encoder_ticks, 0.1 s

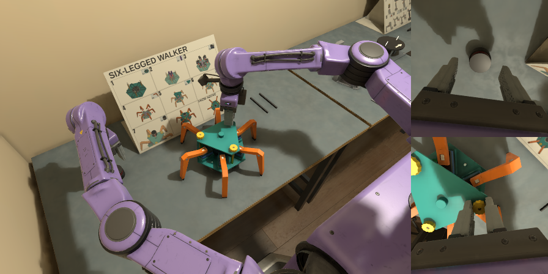R joints 100 14 83 73 -44 -108 -131, 553 -22 140, -1 -1 -100, 70 -72 0, 23. L joints 81 34 104 43 -65 -111 -118, 658 368 67, 0 -1 -100, 30 -95 0, 74. Torso joints 693. Base. Camera 100 361 745, 54 -34 -77, -55 -83 -2
3184,2208,2988,2879,1542,816,554,23,2970,2439,3237,2541,1304,783,701,74,693,0,0,2048

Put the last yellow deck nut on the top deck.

3177,2211,2985,2883,1532,827,550,12,2970,2438,3237,2539,1303,783,700,74,693,0,0,2048
